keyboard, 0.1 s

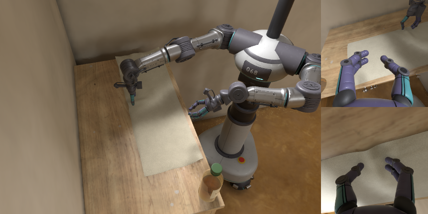R -112 883 744, 0 100 2, -8 -2 100, 36, tips 0 -24 96, 8 23 97, -8 23 97. L 114 772 591, -86 50 -10, 1 21 98, 20, tips 0 16 96, 8 -15 97, -8 -16 96. Camera 1790, 0 78 62, 100 0 0

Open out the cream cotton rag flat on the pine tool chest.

R> f1 q4 L> x1
